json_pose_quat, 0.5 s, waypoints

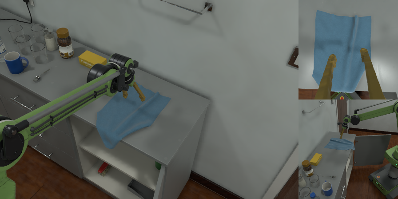R 651 -544 918, 23 -24 -94, -50 -86 10, 68. Camera -288 -367 1893, 67 -18 -72, -22 -97 3
{"arm": {"position": [0.651, -0.544, 0.918], "rotation": [0.090, 0.953, -0.251, 0.144], "gripper": 0.068}}

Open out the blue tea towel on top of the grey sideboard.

{"arm": {"position": [0.708, -0.611, 0.881], "rotation": [0.053, 0.918, -0.373, 0.121]}}
